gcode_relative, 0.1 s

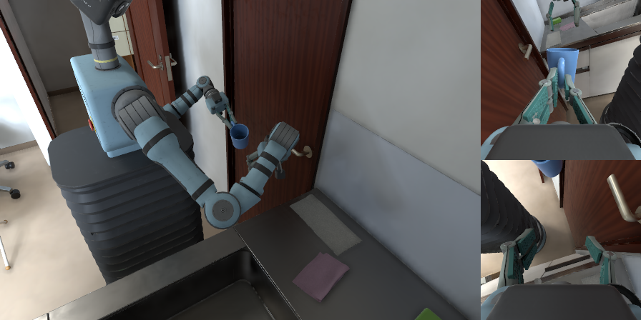R 377 -271 116, 17 54 -82, 95 -30 0, 88. L 411 5 107, 2 -94 -35, -96 7 -26, 10. Camera -91 -896 745, 40 67 -62, 86 -51 0

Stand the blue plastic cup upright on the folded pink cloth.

T1 G91 G1 X2.2 Y25.5 Z4.2 A2.6 B-2.7 C2.1 S87.8
T2 G91 G1 X0.0 Y0.0 Z0.0 A0.0 B0.0 C0.0 S0.0
